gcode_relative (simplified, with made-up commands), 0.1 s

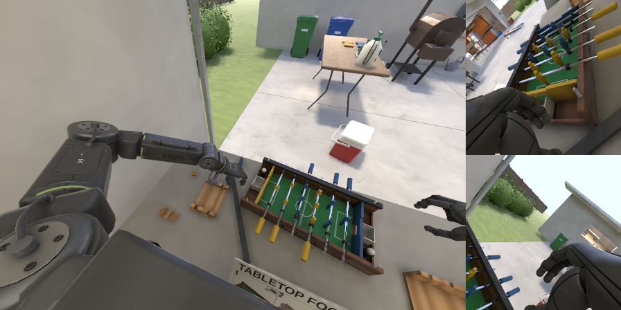R 427 -362 296, 38 14 -91, 86 32 41, 38, tips 12 14 105, 20 64 105, 5 65 105, -8 34 56, -18 33 50. L 453 143 111, -1 1 -100, -50 86 1, 34, tips 12 -16 104, 20 -62 105, 5 -62 105, -8 -34 55, -18 -33 50. Base. Camera 126 28 680, 62 24 -75, 36 -93 0

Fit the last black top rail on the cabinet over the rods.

T1 G91 G1 X-0.4 Y0.0 Z0.2 A0.0 B0.0 C0.0 S37.4
T2 G91 G1 X0.1 Y0.0 Z-1.4 A0.0 B0.0 C0.0 S34.0
